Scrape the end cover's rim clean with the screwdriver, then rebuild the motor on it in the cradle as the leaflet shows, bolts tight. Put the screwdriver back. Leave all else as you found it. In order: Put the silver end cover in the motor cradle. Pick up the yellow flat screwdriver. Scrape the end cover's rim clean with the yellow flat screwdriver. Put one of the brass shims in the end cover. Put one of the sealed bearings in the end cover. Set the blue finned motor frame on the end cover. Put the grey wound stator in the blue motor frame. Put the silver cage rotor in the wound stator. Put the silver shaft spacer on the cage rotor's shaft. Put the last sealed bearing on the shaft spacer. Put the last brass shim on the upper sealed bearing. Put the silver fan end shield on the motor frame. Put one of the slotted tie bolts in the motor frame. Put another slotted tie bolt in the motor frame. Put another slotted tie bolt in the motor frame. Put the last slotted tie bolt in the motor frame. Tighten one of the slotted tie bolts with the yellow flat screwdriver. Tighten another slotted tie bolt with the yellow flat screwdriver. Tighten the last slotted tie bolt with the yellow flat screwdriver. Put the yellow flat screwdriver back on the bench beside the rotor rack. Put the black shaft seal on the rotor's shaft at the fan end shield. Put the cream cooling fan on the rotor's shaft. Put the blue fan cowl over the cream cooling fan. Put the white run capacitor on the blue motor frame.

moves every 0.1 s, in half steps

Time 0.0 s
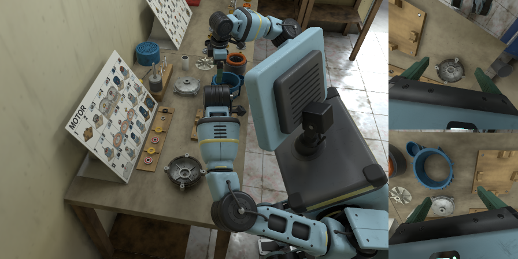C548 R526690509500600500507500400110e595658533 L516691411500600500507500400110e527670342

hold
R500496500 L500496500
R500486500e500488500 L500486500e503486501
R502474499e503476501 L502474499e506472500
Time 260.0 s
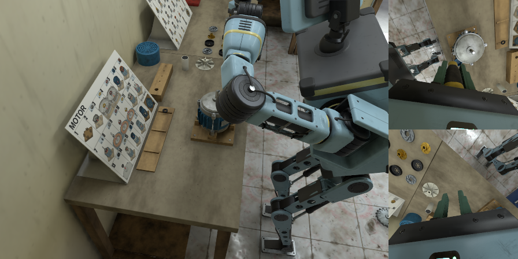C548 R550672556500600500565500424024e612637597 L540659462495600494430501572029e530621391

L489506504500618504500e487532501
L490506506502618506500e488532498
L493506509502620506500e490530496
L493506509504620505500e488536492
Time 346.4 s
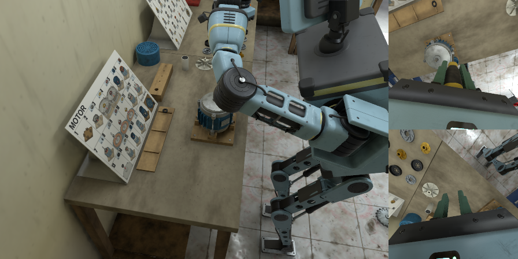C548 R550673556500600500565500424024e612637597 L525657482495600503556501583029e529628408

L498498494500384500500e507480501
L500500494500384500500
L501500493500384500500e508478499
L502502495500384500500
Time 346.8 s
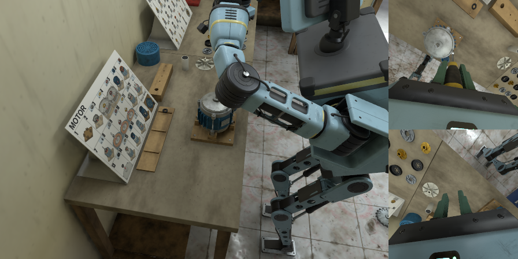C548 R550673556500600500565500424024e612637597 L525657481495600498471501596029e530623409

L502498495500382500500
L505500496499382498500e508482499
L505500496500384500500
L506500498500384500500e509480494
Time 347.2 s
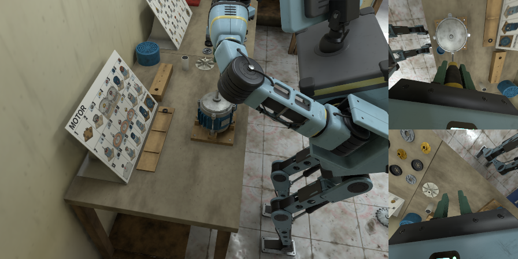C548 R550672556500600500565500424024e612637597 L526657481498600495407501538029e532619409

L506500500500384500500
L507498501500384500500
L505500502500384500500e512476491
L505500502500382500500
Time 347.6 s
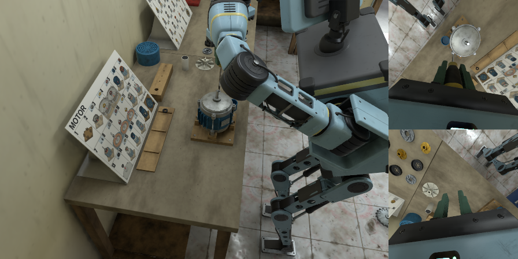C548 R550673556500600500565500424024e612637597 L527657481503600495412500452029e534615408

L504498505500382500500
L502500506502384499500e512476491
L502500506502384499500
L502500506500384500500
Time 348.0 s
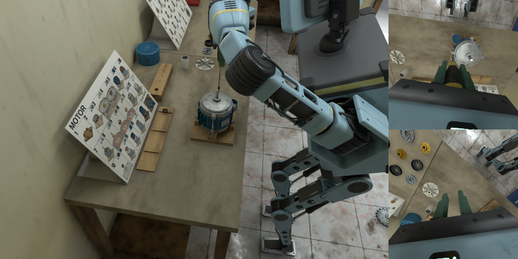C548 R550672556500600500565500424024e612637597 L527657482506600500483501402029e537610406

L498500505500384500500e519470494
L498498505500384500500
L498498505500384500500e525466497
L496498506500384500500
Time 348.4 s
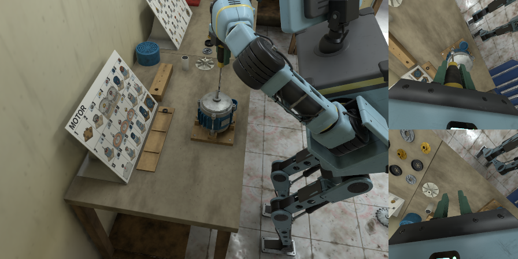C548 R550672556500600500565500424024e612637597 L527657483504600504565501424029e541603405

L495500504500382500500e529464503
L494502502500392500500
L496510501500434500500
L498520501500484500500
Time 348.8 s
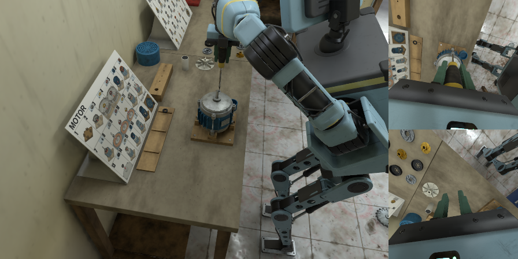C548 R550672556500600500565500424024e612637597 L526658483500600506599500487029e546597406

L502514499500538500500e493508499
L504514499500578500500e486516497
L504514499500600500500e474528495
L503514497500612500500e468538496
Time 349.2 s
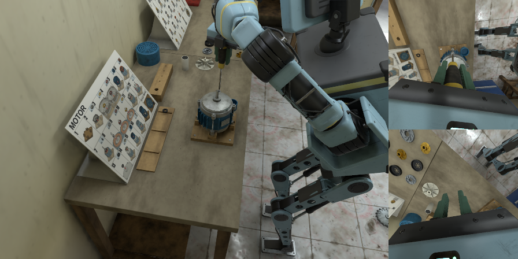C548 R550672556500600500565500424024e612637597 L527658483502600505582501443029e544600406

L502514495500618500500e469540497
L502514495500620500500e470540499
L500514494499620498500e473538502
L498514494499618498500e477536503
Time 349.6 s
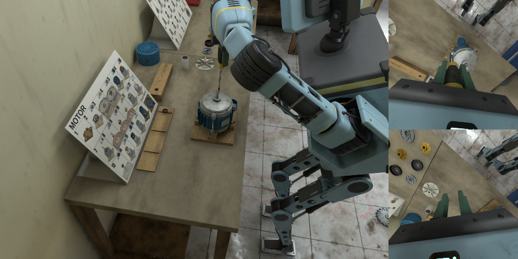C548 R550672556500600500565500424024e612636597 L527658482504600501508500400029e538607406

L498514494501618497500e478536504
L496514495499620498500e481536506
L497514497499620498500e483534505
L495514498501620497500e483532505
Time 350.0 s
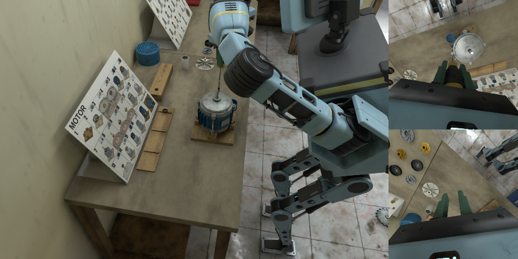C548 R550673556500600500565500424024e612637597 L527658481503600496428500431029e535613407

L495514498501620497500e484530502
L493514499501620497500e486530501
L494514500499620498500e486530503
L494514502499620498500e486530503
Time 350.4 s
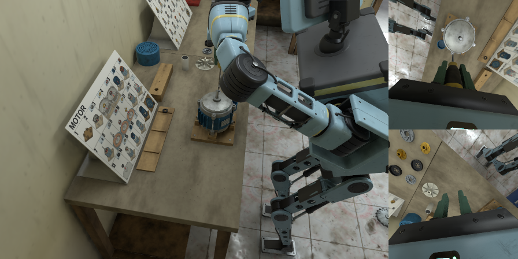C548 R550673556500600500565500424024e612637597 L526658481499600495401500513029e533618408

L495514504499620498500e488526503
L495514504499620498500e487530501
L496514506499620498500e488528498
L496514506499618498500e489524500
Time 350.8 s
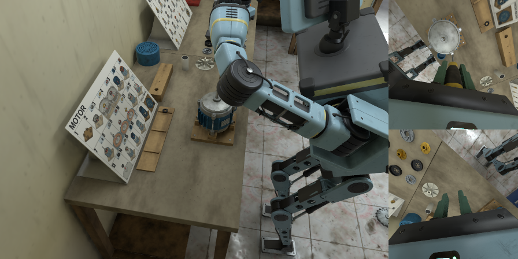C548 R550673556500600500565500424024e612637597 L525658481495600497447499585029e531622408

L499514507497620499500e489528500
L499516507497620499500e489528500
L500516506499620498500e488530498
L502514506499620498500e490528496
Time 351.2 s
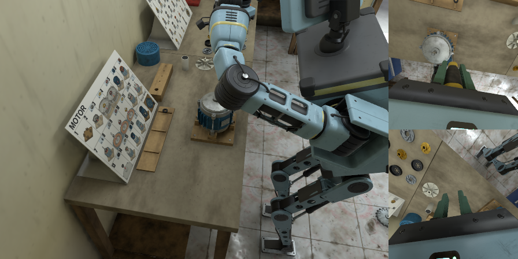C548 R550672556500600500565500424024e612637597 L525658482494600502533501594029e529626408

L502514506499618498500e491526499
L504514505497618499500e491530499
L503514503499588498500e493524503
L500514500499542498500
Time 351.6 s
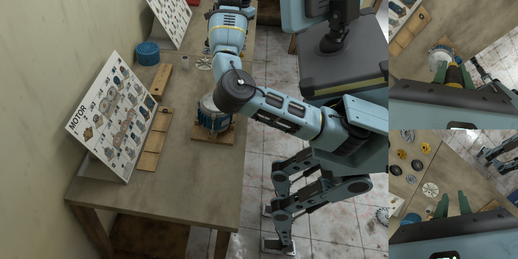C548 R550672556500600500565500424024e612637597 L526658483496600505591501542029e528630408

hold
hold
hold
L498504501
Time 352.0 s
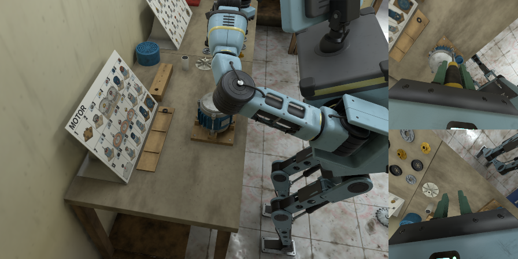C548 R550673556500600500565500424024e612637597 L526658483497600505592501538029e528630408

L498494501499494498500e507478495
L497492499500456500500e509470494
L496494495500416500500
L496498495500394500500
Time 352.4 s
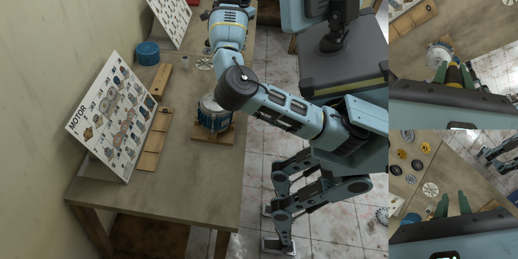C548 R550672556500600500565500424024e612637597 L525657482496600503568500573029e529626408

L495500493500386500500
L498500494500384500500e509476501
L500500494500384500500
L501498493500384500500
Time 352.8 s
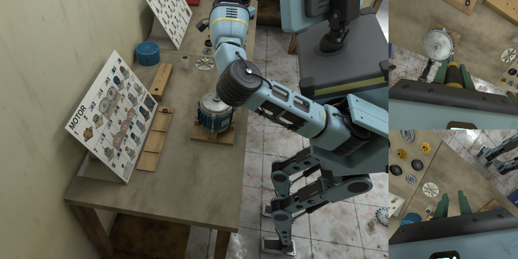C548 R550672556500600500565500424024e612636597 L525657482495600499486500599029e531621408

L501500493500384500500e510480503
L502500495500384500500
L505500496500384500500e511478500
L507500497499382498500
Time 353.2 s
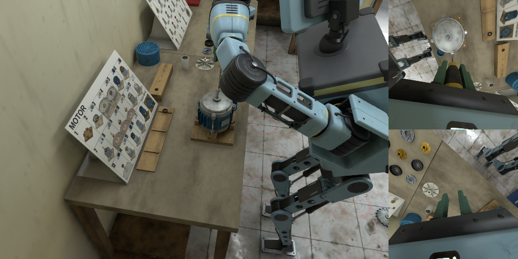C548 R550672556500600500565500424024e612637597 L526657481497600495414500552029e533617408

L507500497499382498500e511478500
L506500498500384500500e512476497
L504498500501384502500
L505500502500384500500e511480496
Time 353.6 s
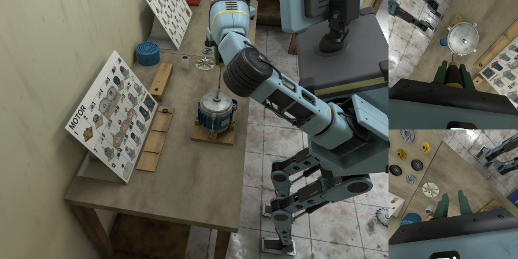C548 R550673556500600500565500424024e612637597 L527657481502600495406500466029e535613408

L506498504502384499500
L506500504500384500500e515474494
L504500505500384500500
L502498506500382500500e519470494
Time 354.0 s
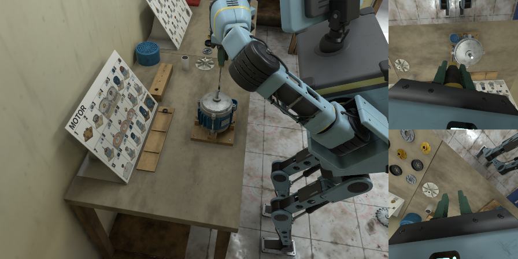C548 R550672556500600500565500424024e612637597 L527657482505600499467500406029e538607407

L500500506500382500500
L499500507500384500500e525468497
L499500507500384500500
L498498505500384500500e530466499
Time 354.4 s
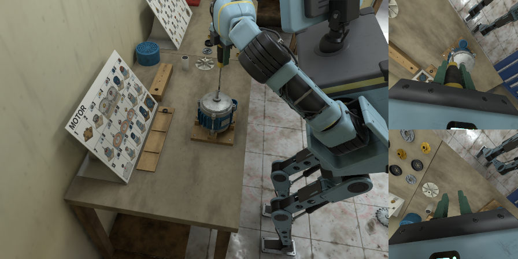C548 R550673556500600500565500424024e612637597 L527657483505600503553500415029e543600406

L497500503500384500500
L494498502501384502500e536464505
L494500502501388502500
L496508501500424500500
